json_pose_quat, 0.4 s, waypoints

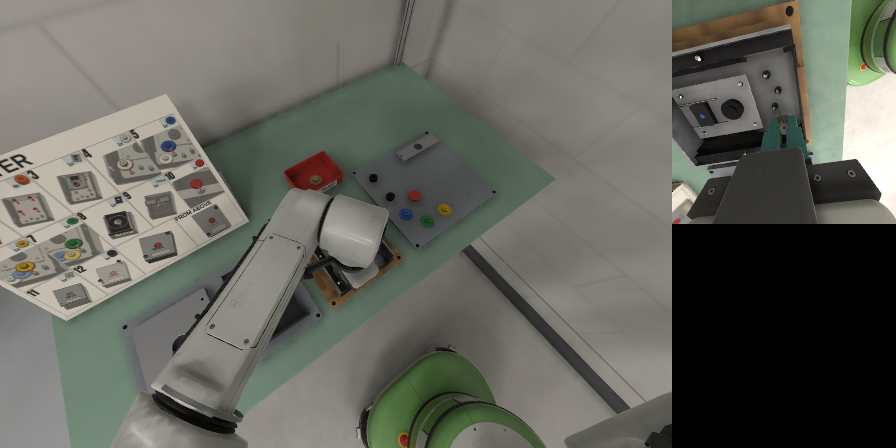R 586 65 34, 0 0 -100, -100 1 0, 12. Base. Head -34 64. Camera 493 160 544, 36 -25 -90, -57 -82 0
{"arm": {"position": [0.586, 0.065, 0.034], "rotation": [0.000, 0.703, -0.711, 0.000], "gripper": 0.012}, "base": [0.000, 0.000, 0.000], "head": [-0.602, 1.119]}

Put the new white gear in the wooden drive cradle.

{"arm": {"position": [0.585, 0.064, 0.032], "gripper": 0.008}}
